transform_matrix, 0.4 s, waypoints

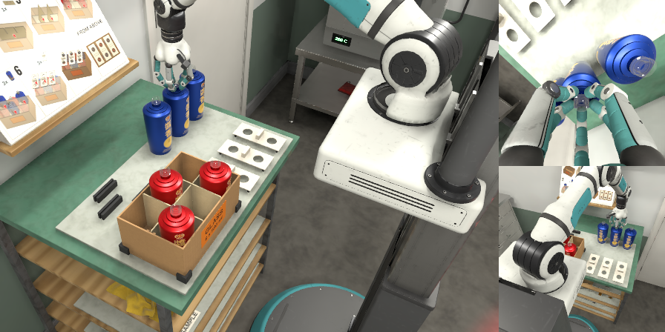R 710 -141 198, 0 0 -100, 100 0 0, 26, tips 0 -22 146, 19 -6 147, 12 17 147, -12 17 147, -20 -6 147. Base. Camera 42 810 967, 28 -67 -69, -89 -44 6
matrix: 0.002 1.000 -0.004 0.710 1.000 -0.002 0.000 -0.141 0.000 -0.004 -1.000 0.198; gripper: 0.026; thumb: 0.000 -0.022 0.146; index: 0.019 -0.006 0.147; middle: 0.012 0.017 0.147; ring: -0.012 0.017 0.147; little: -0.020 -0.006 0.147
base: 0.000 0.000 0.000

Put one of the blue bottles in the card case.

matrix: 0.002 1.000 -0.003 0.710 1.000 -0.002 0.000 -0.141 0.000 -0.003 -1.000 0.198; gripper: 0.006; thumb: 0.000 -0.014 0.144; index: 0.007 -0.002 0.143; middle: 0.005 0.007 0.142; ring: -0.006 0.008 0.143; little: -0.009 -0.002 0.143
